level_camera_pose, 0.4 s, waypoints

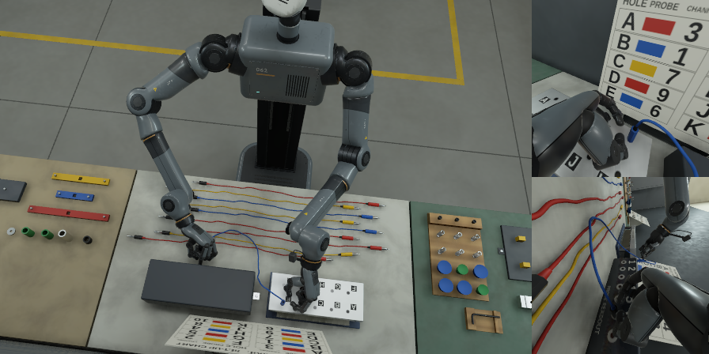R -183 1343 334, -10 66 -74, 95 -16 -27, 4, tips 15 31 107, 25 58 109, 6 45 63, -14 43 56. L 110 1288 196, -60 74 -30, -56 -13 82, 4, tips 16 -31 107, 25 -59 109, 6 -45 63, -14 -43 56. Base. Camera 1394, 2 90 44, 100 -3 0
R454836333490566426595484473004t500500500i500500500m500500500r500500500 L527822299440574470444487582004t500500500i500500500m500500500r500500500 B500500500

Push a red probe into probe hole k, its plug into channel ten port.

R452832343466566433580482443014t502495500i501509500m500500506r500500507 L547821312466592479449501586013t501506500i501492500m500500507r500501506
